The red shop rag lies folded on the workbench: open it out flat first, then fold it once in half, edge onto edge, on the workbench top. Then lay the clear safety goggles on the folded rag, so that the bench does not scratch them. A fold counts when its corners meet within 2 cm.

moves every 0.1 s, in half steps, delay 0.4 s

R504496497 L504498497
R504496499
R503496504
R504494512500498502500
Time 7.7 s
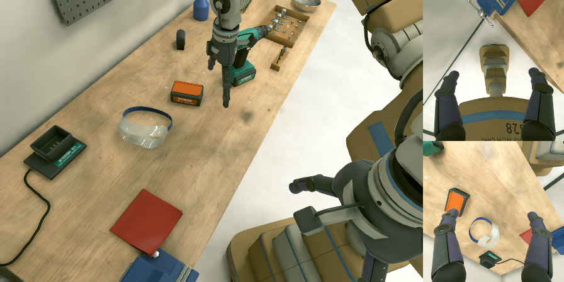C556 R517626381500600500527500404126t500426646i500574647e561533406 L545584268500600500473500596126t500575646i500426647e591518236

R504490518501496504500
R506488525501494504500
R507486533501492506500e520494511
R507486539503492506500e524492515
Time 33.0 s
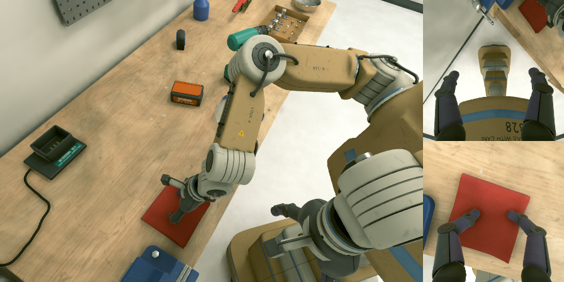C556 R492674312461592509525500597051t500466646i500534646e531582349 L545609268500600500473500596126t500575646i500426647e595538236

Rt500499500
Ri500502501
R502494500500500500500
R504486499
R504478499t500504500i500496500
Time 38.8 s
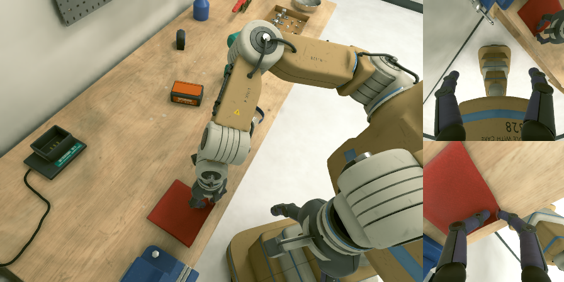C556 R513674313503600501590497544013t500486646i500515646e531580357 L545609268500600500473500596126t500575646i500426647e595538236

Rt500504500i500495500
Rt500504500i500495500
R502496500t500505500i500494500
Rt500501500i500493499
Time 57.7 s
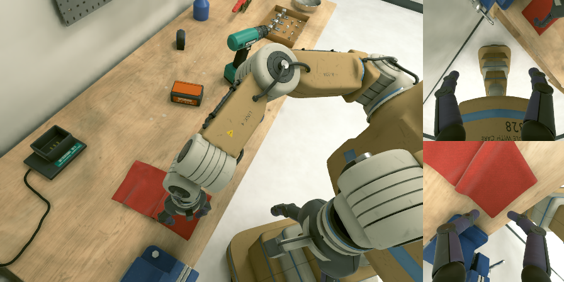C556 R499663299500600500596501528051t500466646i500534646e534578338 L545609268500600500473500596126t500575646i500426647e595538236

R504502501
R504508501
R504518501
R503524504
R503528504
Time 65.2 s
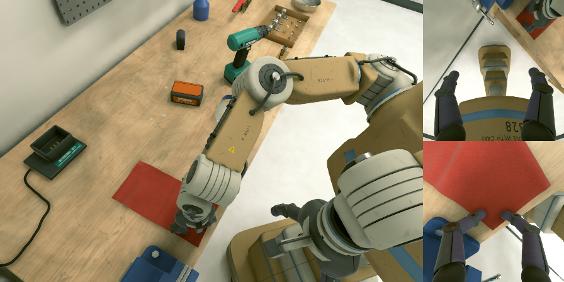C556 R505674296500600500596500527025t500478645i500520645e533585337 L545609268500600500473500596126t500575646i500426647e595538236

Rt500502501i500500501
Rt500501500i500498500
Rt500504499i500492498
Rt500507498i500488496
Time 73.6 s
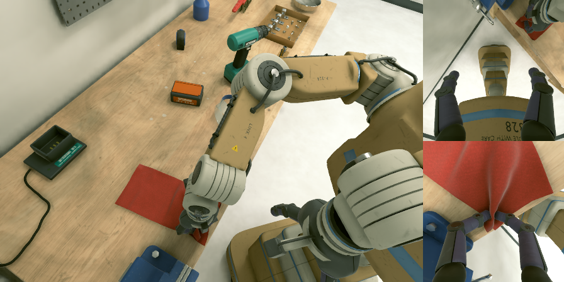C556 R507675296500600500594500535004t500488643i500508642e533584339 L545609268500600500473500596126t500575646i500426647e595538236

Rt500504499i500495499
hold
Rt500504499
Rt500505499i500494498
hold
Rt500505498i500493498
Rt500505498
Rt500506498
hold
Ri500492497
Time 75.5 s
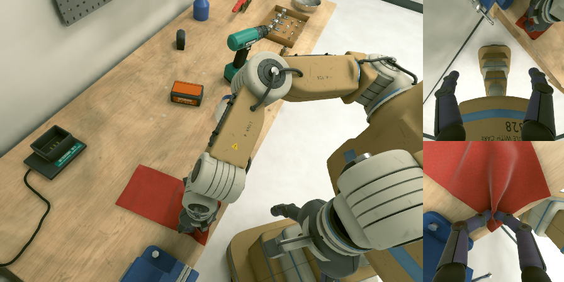C556 R507673296500600500593500536000t500490645i500507644e533584339 L545609268500600500473500596126t500575646i500426647e595538236

R501482508
hold
hold
hold
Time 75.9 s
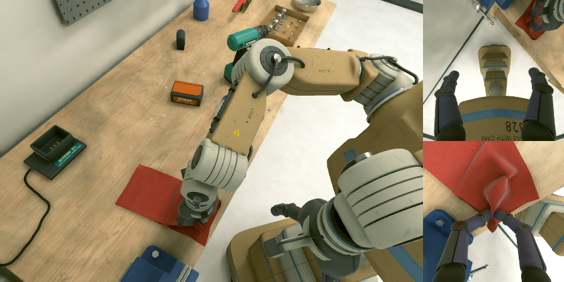C556 R506667299501600500592499540000t500490645i500507644e533580342 L545609268500600500473500596126t500575646i500426647e595538236

R507494505500496500500
R508488515500490502500
R512480527500484502500e500478528
R515474534500478500500e503466536
R518474540500472500500e504468542
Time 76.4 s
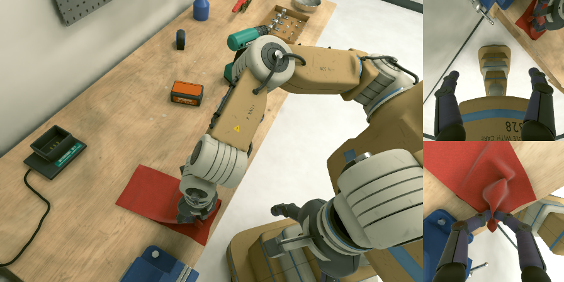C556 R506666300501600500592499540000t500490645i500507644e533578343 L545609268500600500473500596126t500575646i500426647e595538236

R518476542500468500500e504474546
R518482544500466500500
R520484544500464500500
R522488543500464498500
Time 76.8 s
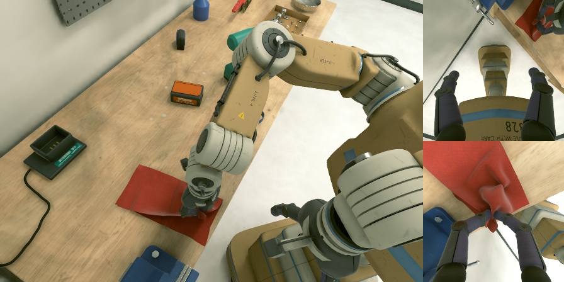C556 R508663305500600500586500550000t500490645i500507644e533574349 L545609268500600500473500596126t500575646i500426647e595538236

R520490542502464498500
R520492540502464500500
R519490536500466500500
R516492526500476498500
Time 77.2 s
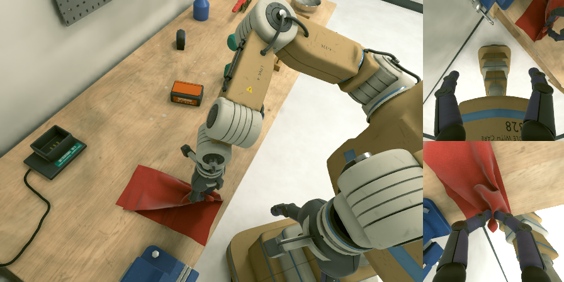C556 R511659315499600500571501570000t500490645i500507644e534569360 L545609268500600500473500596126t500575646i500426647e595539236

R511494519502484500500
R507496509502492500500
hold
hold
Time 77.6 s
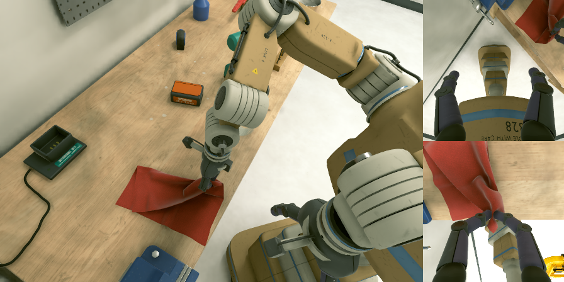C556 R515658323499600499550501586000t500490645i500506644e536566369 L545609268500600500473500596126t500575646i500426647e595539236

hold
hold
hold
R501498496
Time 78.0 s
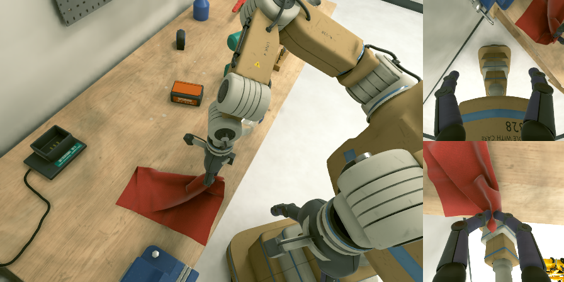C556 R516657326500600500544500590000t500490645i500506644e537566371 L545609268500600500473500596126t500575646i500426647e595539236

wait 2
R504496499
hold
R505498503500496500500
R507500507500492500500
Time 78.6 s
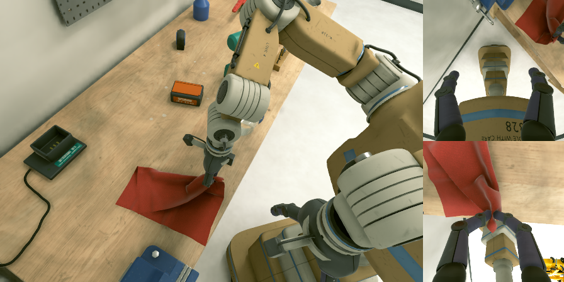C556 R516657325500600500544500590000t500490645i500506644e537566371 L545609268500600500473500596126t500575646i500426647e595539236

R510502517500486500500
R516506526500476500500
R521508533500468500500
R523510537500466500500
R521514537500466500500
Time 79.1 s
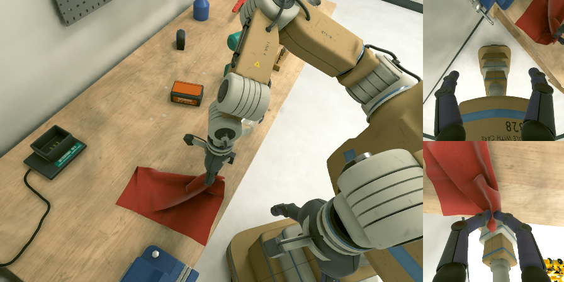C556 R517658327500600500541500591000t500490645i500506644e537566372 L545609268500600500473500596126t500575646i500426647e595539236

R521518535500468500500
R520522532500470500500
R522528529502470500500
R520530528502472500500
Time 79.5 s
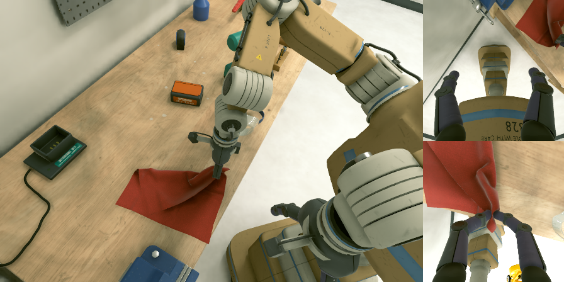C556 R520660334500600499519501598000t500490645i500506644e538567379 L545609268500600500473500596126t500575646i500426647e595539236

R518530526500476500500
R515524520500480500500e499530522
R512516513500486500500e498528518
R507508507500492500500e499518510
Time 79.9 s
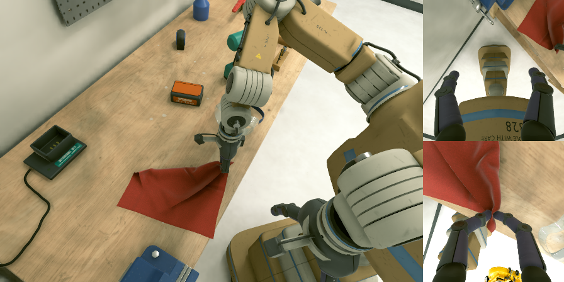C556 R524666341500600500496500600000t500490645i500506644e539570385 L545609268500600500473500596126t500575646i500426647e595539236

hold
hold
R504496497
hold
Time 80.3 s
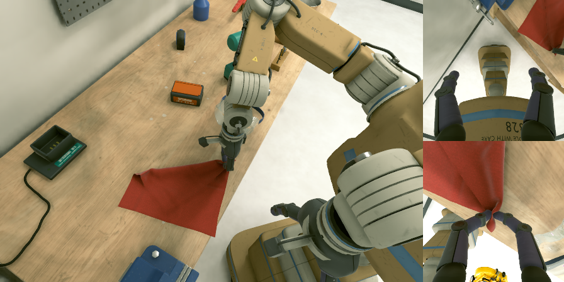C556 R527671345500600500483500599000t500490645i500506644e540575390 L545609268500600500473500596126t500575646i500426647e595538235

Rt500505498i500494498
Rt500496500i500504500
Rt500487501i500515502
Rt500484501i500519502
hold
Rt500495500
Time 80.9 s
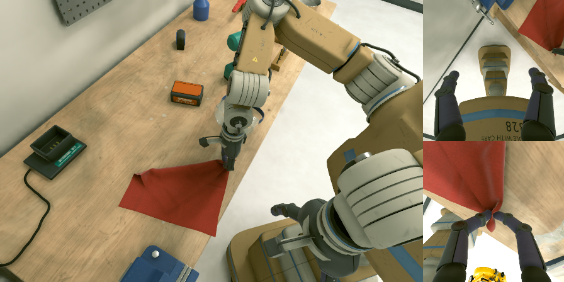C556 R527672345500600500483500598000t500490645i500507645e540576390 L545609268500600500473500596126t500575646i500426647e595539236

hold
hold
hold
hold
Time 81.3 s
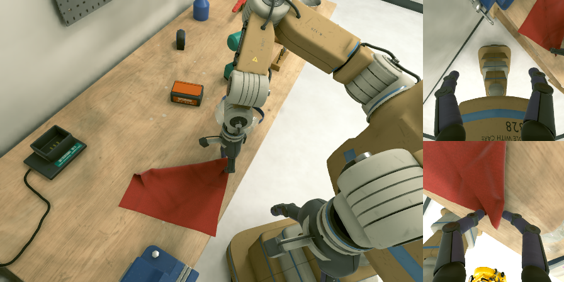C556 R527672345500600500483500598033t500474646i500524646e540576390 L545609268500600500473500596126t500575646i500426647e595539236

R502486500t500494500i500507500
R502474500
R502458498t500495500i500505500
R500448498500502500500
R495450495500510500500
R489462491500518500500
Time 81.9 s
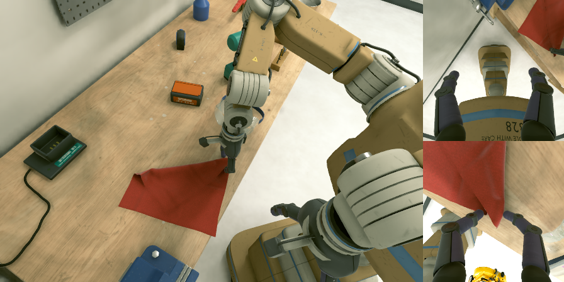C556 R527671345500600500483500598038t500472646i500527647e540575390 L545609268500600500473500596126t500575646i500426647e595539236

R480476487500526498500
R474488485500534498500
R472494484498538498500
R472496484498538498500
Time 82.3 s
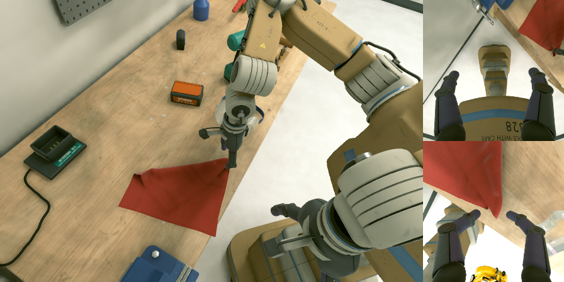C556 R526662345500600499486501599048t500468646i500532647e542570392 L545609268500600500473500596126t500575646i500426647e595539236

R472496484498538498500
R471496482498538500500
R469496482498538500500
R472496484498536500500
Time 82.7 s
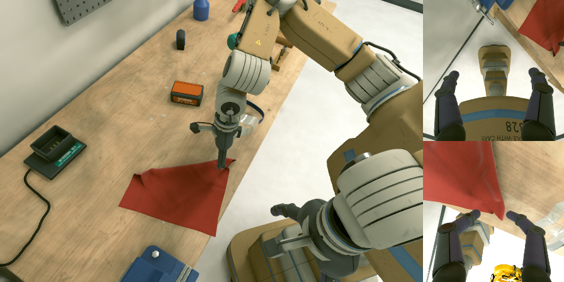C556 R520659342501600498509502600048t500467646i500532647e541570389 L545609268500600500473500596126t500575646i500426647e595539236

R472494484498538498500
R472494484500538498500
R471496482500538500500
R471496482498538500500
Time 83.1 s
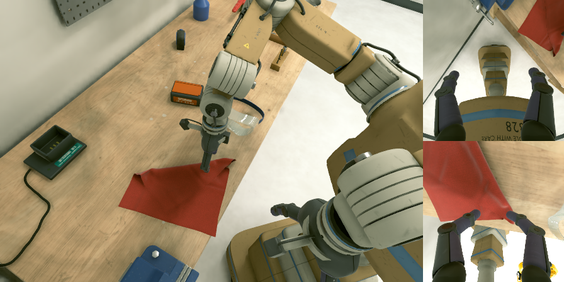C556 R513659339502600496536503593048t500467646i500532647e539571385 L545609268500600500473500596126t500575646i500426647e595539236

R472496484498538500500
R472494484498538498500e492502473
R473496483498538498500
R473496483498538500500
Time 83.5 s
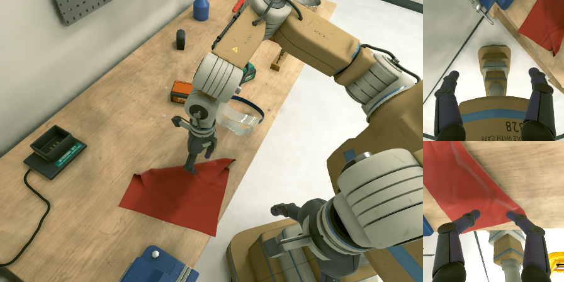C556 R506658336502600495561503579048t500467646i500532647e536572380 L545609268500600500473500596126t500575646i500426647e595538236

R472496484498538500500
R472494484498538500500
R472496484498538498500
R473496483498536498500
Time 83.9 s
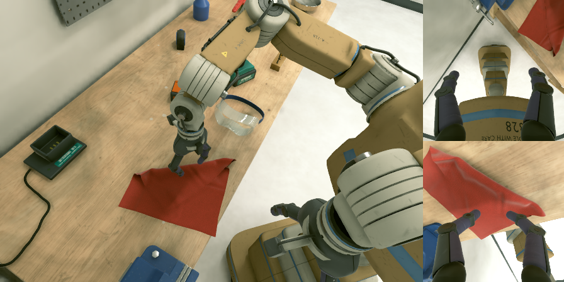C556 R500658332502600493581502559048t500467646i500532647e535573375 L545609268500600500473500596126t500575646i500426647e595538236

R471494482500538500500e494504456
R471494482500538500500e496502456
R472494484498538500500e496506456
R474496485498538498500e496514458
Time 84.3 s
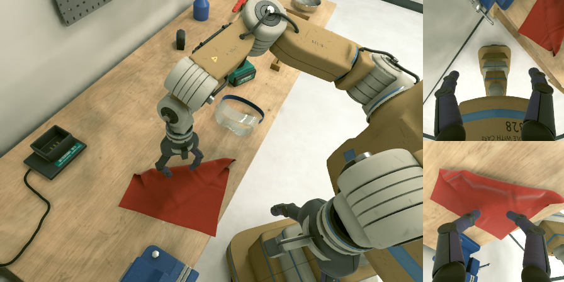C556 R493658329501600491594502534048t500467646i500532647e533575369 L545609268500600500473500596126t500575646i500426647e595538236

R473496483498538500500e497514452
R475496483498534500500
R482496488500526500500
R491496491500516500500
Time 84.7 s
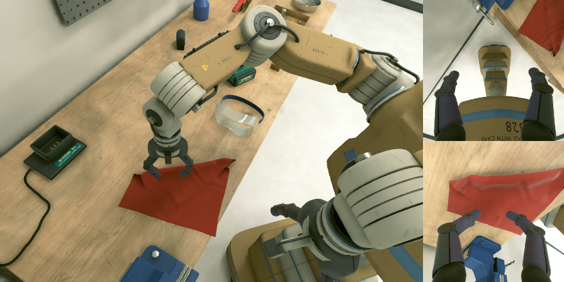C556 R486657326500599490600501507048t500467646i500532647e532576361 L545609268500600500473500596126t500575646i500426647e595538236

hold
R504496499500502502500
hold
hold
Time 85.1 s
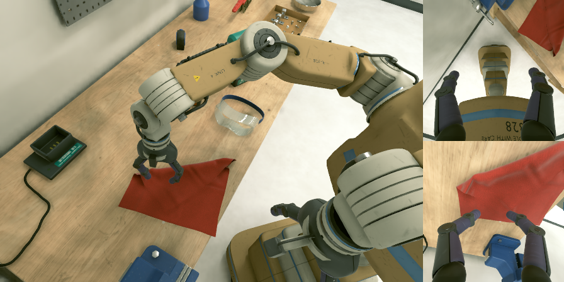C556 R480657323499599489598499482048t500467646i500532647e532578352 L545609268500600500473500596126t500575646i500426647e595538236

hold
hold
R506498499
R508498501
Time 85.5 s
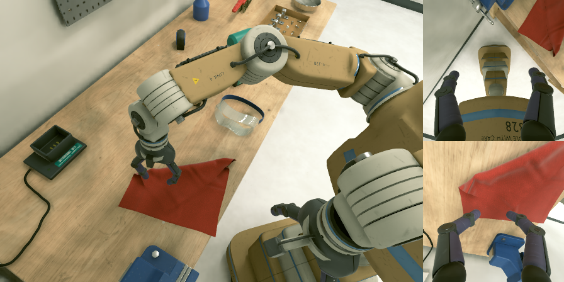C556 R479657322498599489598500479048t500467646i500532647e532579351 L545609268500600500473500596126t500575646i500426647e595538236

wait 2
R506498499
hold
R510502497t500503500i500496500
R515512490504496499500t500506499i500491498
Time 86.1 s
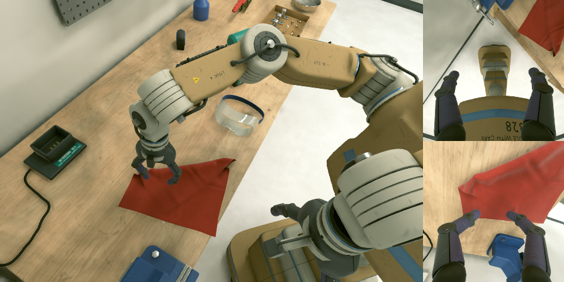C556 R480657323498599489598500479048t500467646i500532647e532578352 L545609268500600500473500596126t500575646i500426647e595538236

R522526483510492499500t500501500i500499500
R531540474514490498500t500498500i500503500
R533548473514490498500
R528550480510492499500
R517542490506494499500
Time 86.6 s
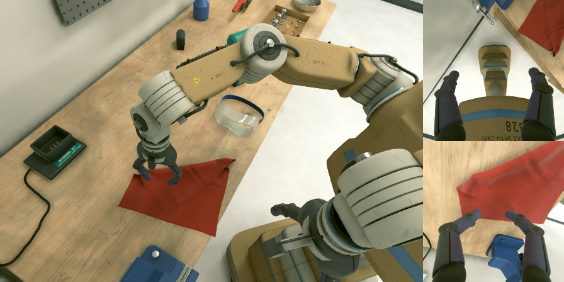C556 R481658322498599490598500480041t500470646i500528646e532579352 L545609268500600500473500596126t500575646i500426647e595538236

R510528497
R506512497
hold
hold
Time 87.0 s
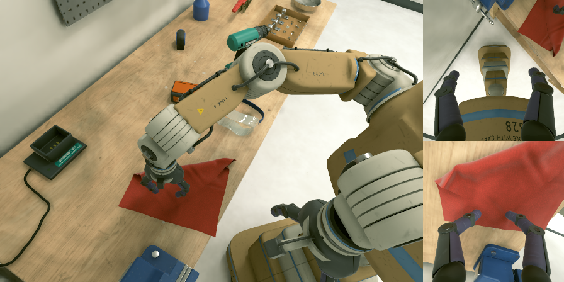C556 R486668317500600499599500487045t500469646i500531646e532584345 L545609268500600500473500596126t500575646i500426647e595538236

hold
hold
hold
R504496501
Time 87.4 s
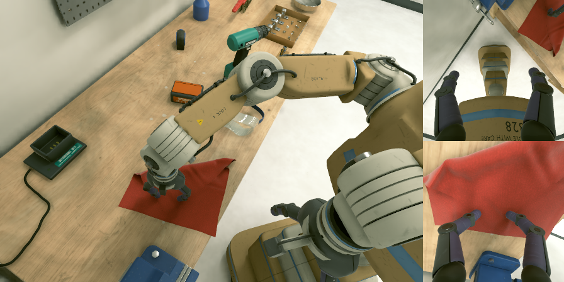C556 R486673316500600500599500488046t500469646i500531646e532587344 L545609268500600500473500596126t500575646i500426647e595538236

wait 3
R506498499
R506502499
R506506499
R504506501
R504506501
R506508499
R506496499i500500501
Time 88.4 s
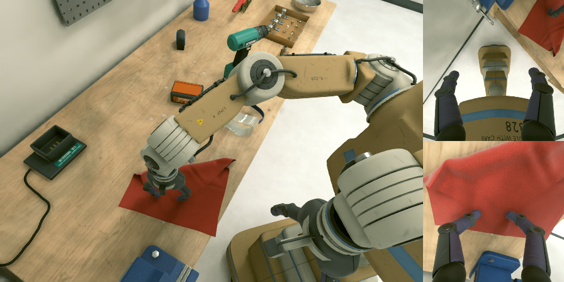C556 R486673317500600500599500488046t500469646i500531646e531587344 L545609268500600500473500596126t500575646i500426647e595538236

hold
hold
hold
hold
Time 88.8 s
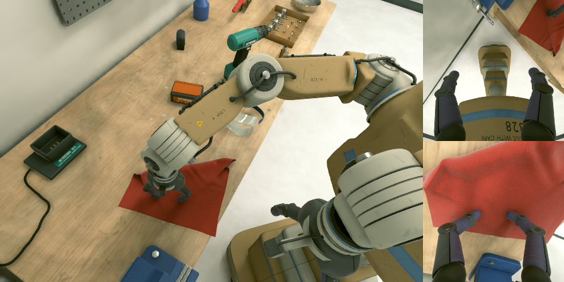C556 R486674317500600500599500488046t500469646i500531646e531588344 L545609268500600500473500596126t500575646i500426647e595538236

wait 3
R504500499t500502500i500498500
Rt500503500i500494499
Rt500506499i500489498
Rt500509498i500486496
Ri500490498
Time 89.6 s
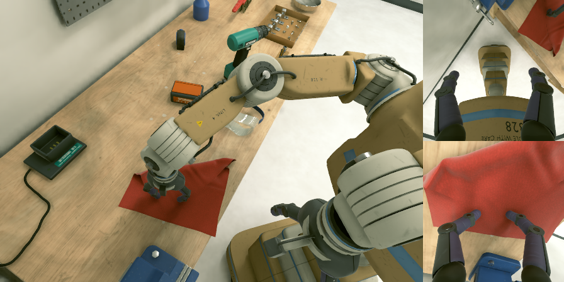C556 R486674317500600500599500488046t500468646i500531647e531588344 L545609268500600500473500596126t500575646i500426647e595538236

R506498501t500504500i500496500
R506498501
Rt500500501i500501501
R506500499i500501501
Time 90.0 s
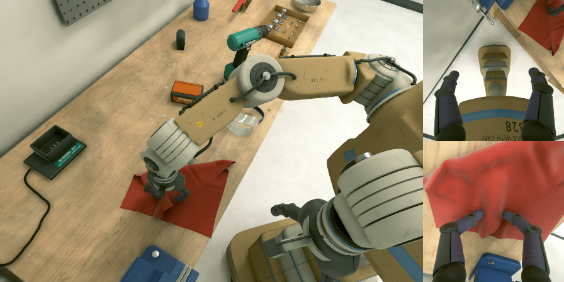C556 R486674316500600500599500488030t500474645i500521645e532588343 L545609268500600500473500596126t500575646i500426647e595538236

Ri500502501
R506500499502500500500t500499501
hold
Ri500502501
Rt500498501i500503501
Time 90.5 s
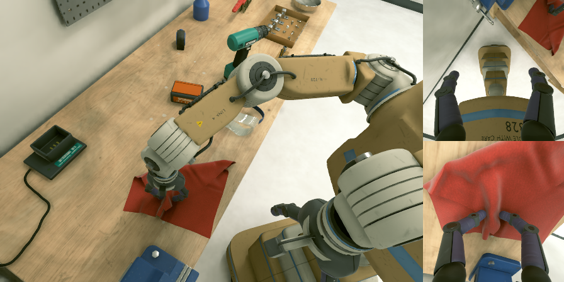C556 R486675317500600500599500488023t500478645i500518645e531588344 L545609268500600500473500596126t500575646i500426647e595538236

Rt500496501i500506501
R506500501t500495501i500508501
Rt500494501
R504500501t500494501i500506501
Rt500497501i500504501
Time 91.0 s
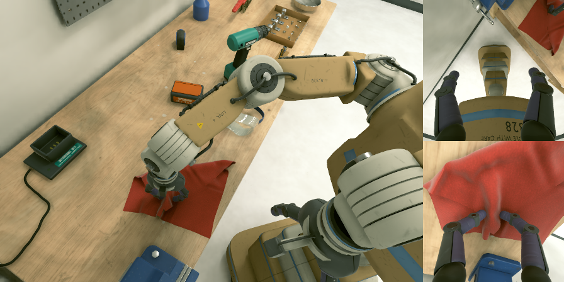C556 R486674317500600500599500488025t500478645i500519646e532588343 L545609268500600500473500596126t500575646i500426647e595539236

Rt500498501
Rt500501500i500498500
R506500501t500505499i500492498
Rt500508498i500487497
